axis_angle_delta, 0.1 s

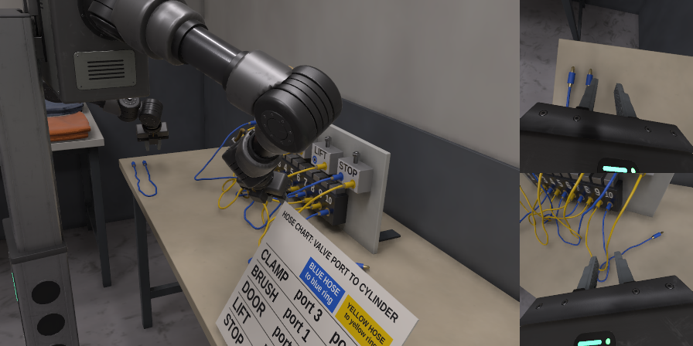R 400 -265 194, 61 35 -71, 50 -87 0, 30. L 366 547 81, 19 58 -79, 97 -26 4, 30. Base. Camera -190 -1161 687, 48 80 -37, 86 -51 3

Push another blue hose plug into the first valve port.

right position: 0.0 0.0 0.0
left position: -2.4 1.6 -0.5; rotation: 0.24 0.40 0.88 4.4
base: 0.0 0.0 0.0
